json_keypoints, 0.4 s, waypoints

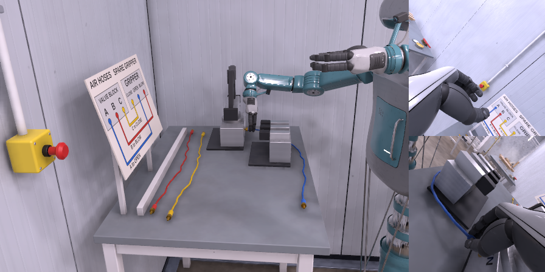R 522 -420 938, 5 0 -100, 14 99 0, 7, tips 19 34 124, 22 56 126, 7 56 126. L 463 298 1364, 79 -61 -6, -61 -79 4, 26, tips 15 -26 124, 21 -67 125, 4 -67 125. Base. Camera 735 1157 1520, 0 -93 -36, -100 2 -5
{"right": {"points": [516.1, -419.9, 1057.4, 520.2, -433.7, 937.5, 524.1, -406.7, 937.6], "thumb": [18.9, 34.0, 124.3], "index": [22.1, 56.0, 126.2], "middle": [7.3, 56.4, 126.5]}, "left": {"points": [367.6, 371.0, 1370.5, 448.6, 279.7, 1364.8, 476.4, 316.1, 1362.9], "thumb": [15.2, -26.4, 124.4], "index": [21.1, -67.4, 125.5], "middle": [4.3, -67.1, 125.4]}, "base": [0.0, 0.0, 0.000]}

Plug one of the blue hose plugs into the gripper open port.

{"right": {"points": [513.2, -418.5, 1057.3, 517.9, -429.0, 937.4, 520.9, -409.3, 937.4], "thumb": [19.5, 68.8, 107.2], "index": [18.6, 30.3, 114.0], "middle": [4.8, 41.3, 118.7]}, "left": {"points": [369.4, 370.7, 1370.1, 450.4, 279.4, 1364.3, 478.2, 315.7, 1362.3], "thumb": [15.2, -26.8, 124.0], "index": [21.0, -67.1, 125.6], "middle": [4.2, -67.3, 125.4]}, "base": [0.2, -0.1, 0.000]}
